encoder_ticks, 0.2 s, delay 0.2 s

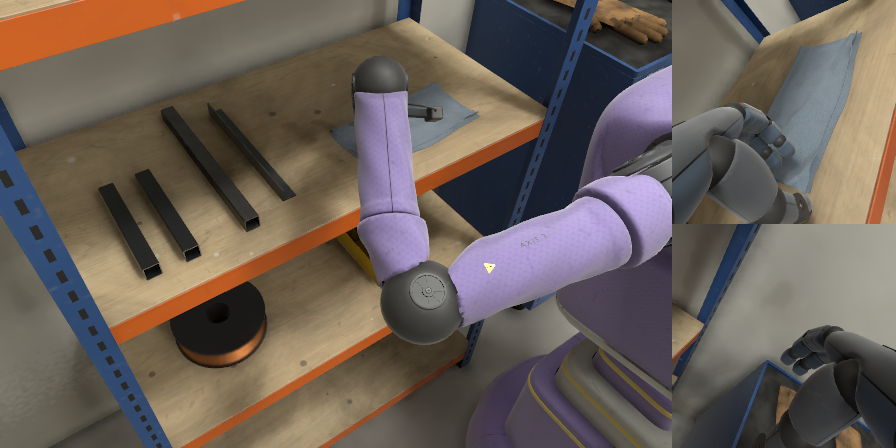R joints 128 24 -78 77 -102 100 -122, 583 -143 1241, 0 0 -100, 99 -14 0, 83, tips 17 -11 104, 26 92 107, 7 92 107. L joints 40 78 -14 117 90 -75 -2, 458 379 1000, -2 2 -100, -83 55 3, 37, tips 17 -14 105, 26 -66 107, 7 -66 107. Torso joints 276. Camera -102 840 1596, 56 -38 -74, -55 -83 0
3501,2320,1162,2925,884,3191,662,83,17,-11,104,26,92,107,7,92,107,2502,2936,1893,3380,3070,1194,2024,37,17,-14,105,26,-66,107,7,-66,107,276

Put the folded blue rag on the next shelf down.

3501,2320,1161,2924,884,3191,662,83,17,-11,104,26,92,107,7,92,107,2414,3074,1932,3468,3052,1314,2224,15,17,-25,105,26,-55,106,7,-58,106,276
